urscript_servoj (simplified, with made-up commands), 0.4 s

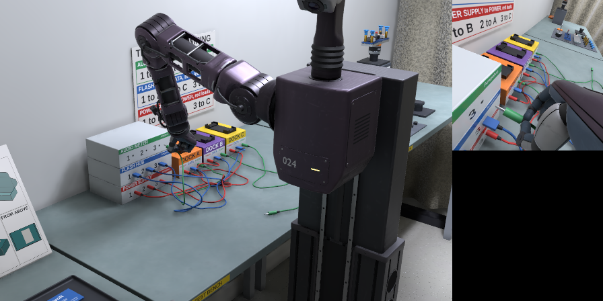R joints -10 115 -104 109 31 -17 -113, -107 -591 990, 8 -42 -90, -99 3 -10, 0, tips 14 30 91, 16 43 92, 6 38 53, -9 36 47, -19 35 43. Torso joints 773. Base. Camera 1060 560 1642, -72 -59 -37, -63 77 1
servoj([-0.1746, 2.0150, -1.8160, 1.9102, 0.5449, -0.3046, -1.9645])
rq_move(255)
set_thumb([0.014, 0.030, 0.091])
set_index([0.016, 0.043, 0.092])
set_middle([0.006, 0.038, 0.053])
set_ring([-0.009, 0.036, 0.047])
set_little([-0.019, 0.035, 0.043])
set_torso([0.773])
set_base([0.000, 0.000, 0.0000])

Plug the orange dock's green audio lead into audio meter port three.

servoj([-0.3533, 1.9737, -1.7151, 1.7902, 0.6591, -0.1418, -2.0238])
set_thumb([0.015, 0.037, 0.088])
set_index([0.017, 0.037, 0.089])
set_little([-0.018, 0.035, 0.043])
set_base([0.000, 0.000, -0.0001])
